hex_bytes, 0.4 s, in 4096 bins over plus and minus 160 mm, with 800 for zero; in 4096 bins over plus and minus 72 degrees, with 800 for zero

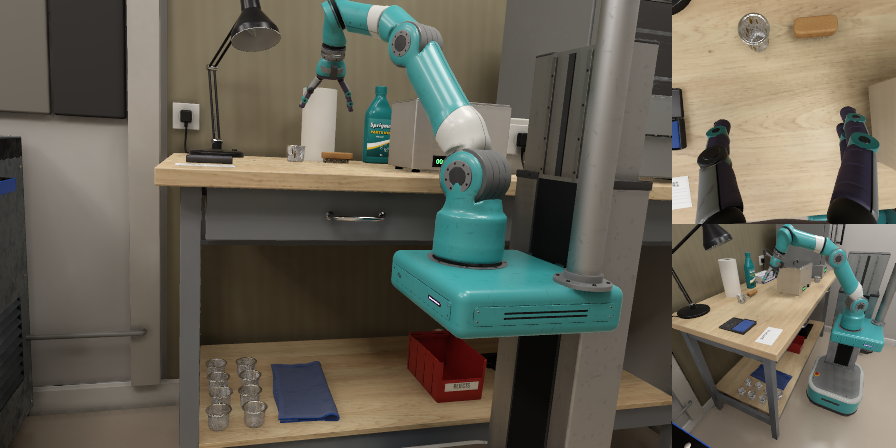R -29 -85 1373, -8 88 47, 98 -2 20, 106, tips 0 -64 122, 10 63 123, -10 62 123. Camera 976, 1 16 99, 100 -5 0

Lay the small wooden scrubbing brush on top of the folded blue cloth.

ABD9A1B8E81C8DA7F4000800800800800800800800800800
